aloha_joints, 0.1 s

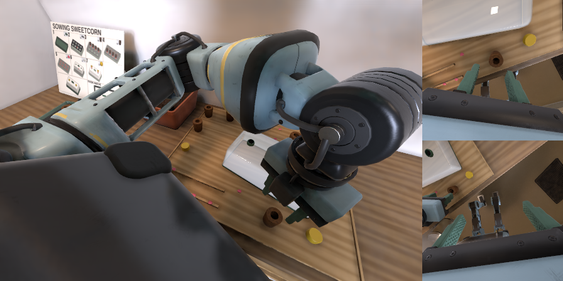R joints 138 32 -59 120 -56 115 -81, 339 -137 271, 0 0 -100, 0 -100 0, 110. L joints 127 21 -79 122 -80 98 -93, 364 43 113, 0 0 -100, -25 -97 0, 50. Torso joints 328. Base. Head 46 48. Camera 195 56 407, 47 48 -74, 72 -70 0
[2.217, 0.373, -1.383, 2.128, -1.392, 1.716, -1.618, 0.45, 2.404, 0.562, -1.026, 2.094, -0.980, 2.011, -1.409, 1.00, 0.328, 0.000, 0.000, 0.000, 0.798, 0.831]

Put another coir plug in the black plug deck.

[2.180, 0.354, -1.426, 2.127, -1.451, 1.686, -1.628, 0.45, 2.402, 0.563, -1.027, 2.095, -0.982, 2.010, -1.410, 1.00, 0.328, 0.000, 0.000, 0.000, 0.798, 0.831]
